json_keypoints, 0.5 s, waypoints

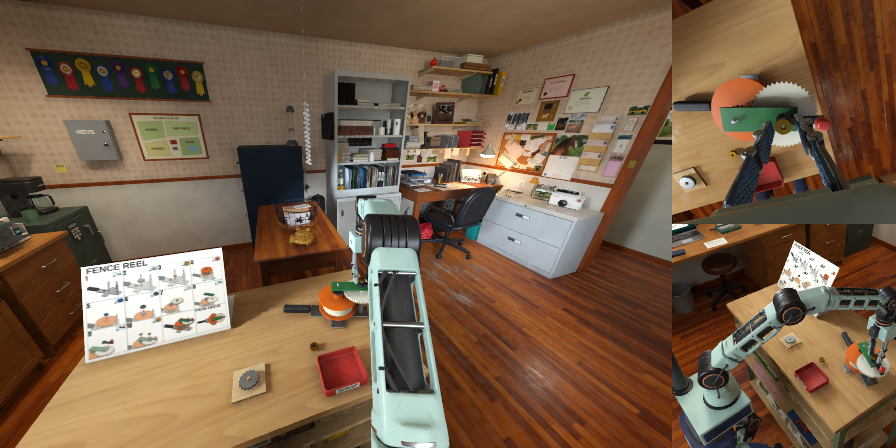R 604 -274 172, 0 0 -100, -17 -99 0, 38. Camera 5 98 683, 84 -37 -39, -40 -92 0
{"arm": {"points": [603.7, -274.1, 292.4, 608.5, -245.4, 172.4, 598.6, -302.7, 172.4]}}

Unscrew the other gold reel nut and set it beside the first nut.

{"arm": {"points": [603.4, -273.4, 292.7, 606.1, -256.5, 172.7, 600.4, -290.2, 172.7]}}
